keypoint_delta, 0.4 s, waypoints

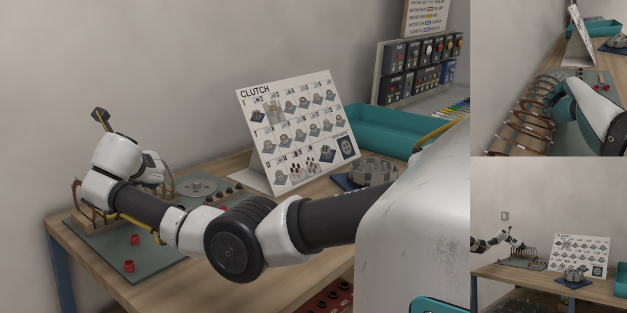R -236 403 875, -48 71 51, 73 0 68, 0, tips 15 41 124, 24 54 125, 4 54 125, -10 40 58, -21 40 53. Base. Camera 512, 0 37 93, 100 1 0

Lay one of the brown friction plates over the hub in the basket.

R522461476497501497503501503t503522490i497489495m501490495r500501498l500501499 B500500500
